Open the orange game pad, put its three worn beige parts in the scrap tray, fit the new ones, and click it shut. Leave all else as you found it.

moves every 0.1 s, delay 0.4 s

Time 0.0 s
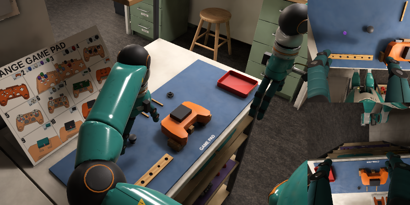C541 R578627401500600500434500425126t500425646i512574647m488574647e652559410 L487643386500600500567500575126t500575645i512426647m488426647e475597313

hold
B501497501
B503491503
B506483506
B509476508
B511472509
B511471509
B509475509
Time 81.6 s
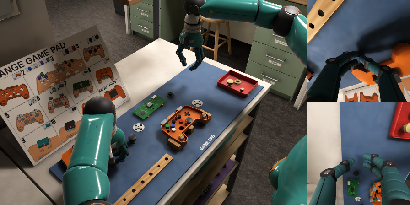C541 R533653484500600500583500445019t500481646i512518647m488517647e604599463 L467668384502598519401505484000t500509646i512492647m488492647e475604299

hold
L501498500i500504498
L501496500
L500495500
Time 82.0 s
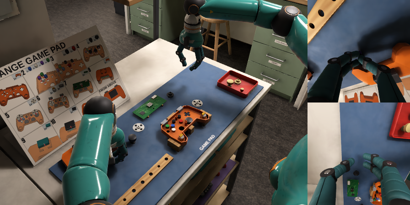C541 R533653484500600500583500445019t500481646i512518647m488517647e604599463 L467668384502598519401505484000t500507646i512494647m488496646e475604299

L500496500
L500497500
hold
hold
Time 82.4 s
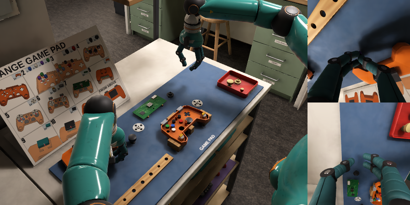C541 R533653484500600500583500445019t500481646i512518647m488517647e604599463 L468667384502598519401505484000t500506645i512494647m488496646e475604299

hold
R500500500500504500500 L499492501
R499500500500509500500 L499482502
R499500500500516500500 L503472502
R500500500500522500500 L507468503e504484502
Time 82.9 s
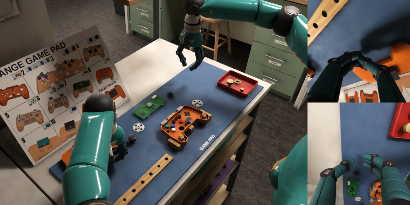C541 R533653484500600500583500445019t500481646i512518647m488517647e604599463 L468666384502598519401505484000t500506645i512494647m488496646e475603298

R500500501500527500500 L516473509
R500500501500531500500 L526484515
R500501501500532500500 L535494522
R500500500500532500500 L541497527500499500500
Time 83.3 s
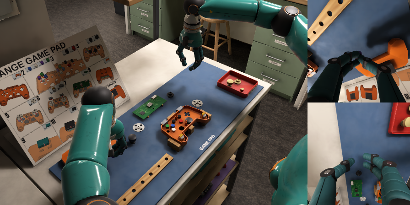C541 R532653484500600500578500437019t500481646i512518647m488517647e604599462 L467661384502598520401505484000t500506645i512494647m488496646e476601299

R500500500500529500500 L543499529
R500499500500525500500 L544499530
R500499500500518500500 L542499530e510493534
R500500500500512500500 L540500529e512493534
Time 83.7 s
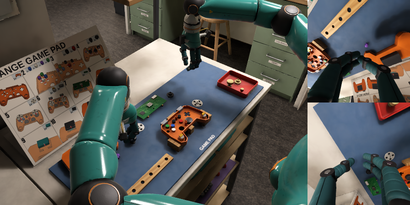C541 R532653484500600500539500408019t500481646i512518647m488517647e604598462 L478651391502598519401505484000t500506645i512496646m488496646e478596304

R500500500500506500500 L534508525e510499529
L526515519
L516521511
L507523504
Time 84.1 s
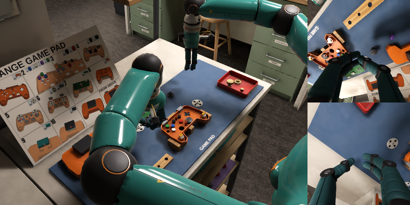C541 R532653484500600500503500400019t500481646i512518647m488517647e604598462 L497651403501598519402505483000t500506645i512496646m488496646e481594319

L503518501
L501511501
L500506500
hold
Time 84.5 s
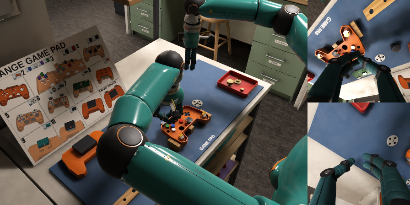C541 R532653484500600500497500400019t500481646i512518647m488517647e604598462 L509656412501598519402505483000t500506645i512496646m488496646e484595330

hold
hold
hold
L500500500500499500500
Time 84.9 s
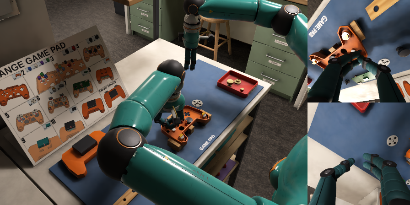C541 R532653484500600500498500400019t500481646i512518647m488517647e604598462 L510662412502598519402505483000t500506645i512496646m488496646e484598331

hold
hold
L498491499t500498499
L495482498t500506501i500494501m500494501
L487481492498501500500t500520501i500480501m500479501
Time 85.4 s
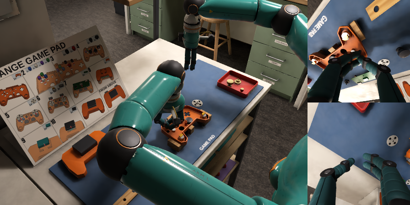C541 R532653484500600500498500400019t500481646i512518647m488517647e604598462 L510662412501598520402505482000t500506645i512496646m488496646e484598330

L477486485496501500500t500528501i500474501m500473501
L465493479495500500500t500526500i500477500m500478500
L458498474494500500500i500483499m500483499
L456501472494501501500t500507499
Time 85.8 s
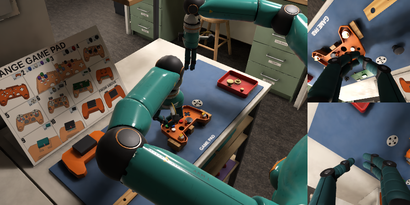C541 R532653484500600500498500400019t500481646i512518647m488517647e604598462 L508657411501598519402505482000t500508645i512494647m488494647e484596329

L457501473494501501500
L458501474493500501500e497498485
L458503475493500501500
L467509480495501501500
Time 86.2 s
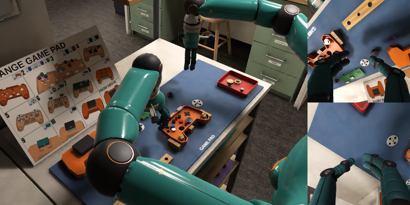C541 R532653484500600500498500400019t500481646i512518647m488517647e604598462 L492654401501599512402503483050t500536646i512468647m488468647e481596322

L477516486497501500500
L487517492498500500500
L495514497
L500508500
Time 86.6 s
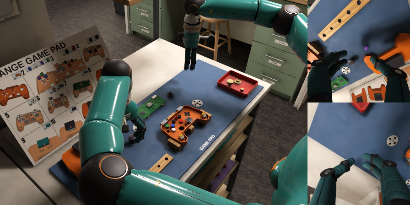C541 R532653484500600500498500400019t500481646i512518647m488517647e604597462 L474656390501600502401501483055t500537645i512465646m488465647e479596315

hold
L500500501
hold
hold
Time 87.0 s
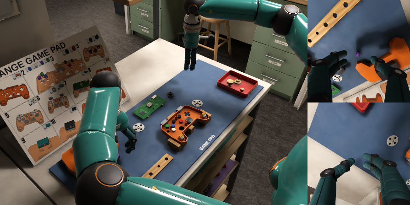C541 R532653484500600500498500400019t500481646i512518647m488517647e604598462 L469662387501600500401501484055t500537645i512465646m488465647e478599313

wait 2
L500500500498498501500
L500501502495496501500
L500502504491494501500
L500504506487491502500
L499505507486489502500
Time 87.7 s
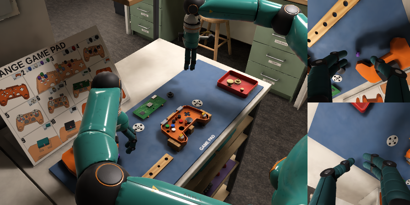C541 R532653484500600500498500400019t500481646i512518647m488517647e604598462 L469662387500600500401500483055t500537645i512465646m488465647e478600313

L498505507486489501500
L498505506486489500500
L499505506486490500500
L500505505489492500500
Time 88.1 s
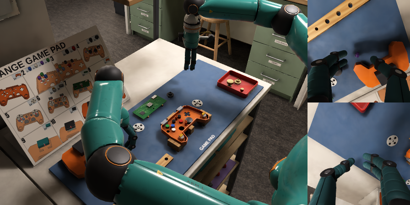C541 R532653484500600500498500400019t500481646i512518647m488517647e604598462 L469664389499599485404495473055t500537645i512465646m488465647e480600322

L500504504493495500500
L500503502497497500500
hold
hold
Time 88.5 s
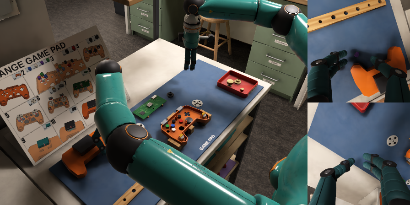C541 R532653484500600500498500400019t500481646i512518647m488517647e604598462 L469666391503594465409488460055t500537645i512465646m488465647e486604338

hold
hold
hold
hold
Lt500506500i500511500m500512501
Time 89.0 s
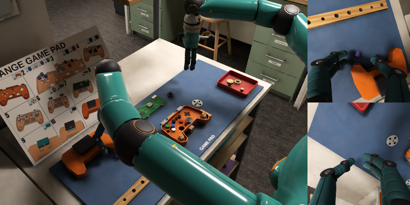C541 R532653484500600500498500400019t500481646i512518647m488517647e604598462 L469667392504592461411486457055t500537645i512465646m488465647e489606344

Lm500519496
Lt500505500m500519496
Lm500519494
Lm500518493
Lm500517492
Lm500517491
Lm500516490
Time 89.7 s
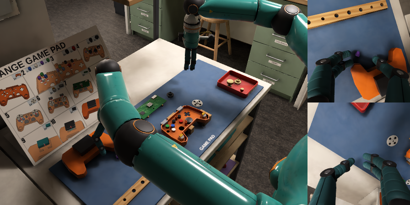C541 R532653484500600500498500400019t500481646i512518647m488517647e604598462 L469667392504592461411486457047t500542645i512475646m488482644e489606344

Lm500515489
Lm500514488
Lm500513487
Lm500510488
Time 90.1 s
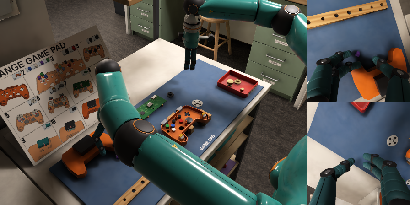C541 R532653484500600500498500400019t500481646i512518647m488517647e604598462 L469667392504592461411486457036t500542645i512475646m488502635e489606344

Lt500495500i500510500m500502493
Li500513499m500503492
Li500513499m500502493
Li500514497m500502492
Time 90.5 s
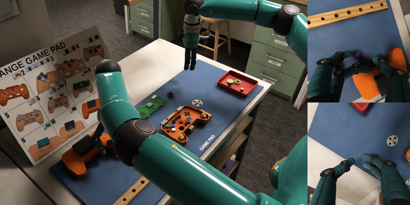C541 R532653484500600500498500400019t500481646i512518647m488517647e604598462 L469667392504592461411486457028t500542645i512475646m488518621e489606344

Lt500495498i500512497m500501493
Lm500500494
Lt500496498m500500494
Lt500497498m500500494
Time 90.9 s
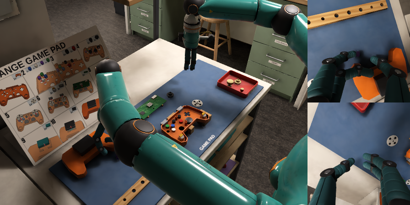C541 R532653484500600500498500400019t500481646i512518647m488517647e604598462 L469667392504592461411486457015t500537645i512487646m488522611e489606344

Lt500497498m500499494
Lt500497498m500499495
Lt500497498
hold
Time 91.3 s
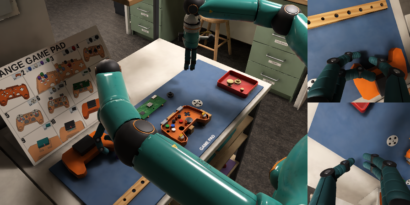C541 R532653484500600500498500400019t500481646i512518647m488517647e604598462 L469667392504592461411486457005t500532643i512497643m488522603e489606344

hold
Lt500500499
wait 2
L502501500503500498500t500499499
L505502500505499497500
L506504500507498496500
L506506501507498495500
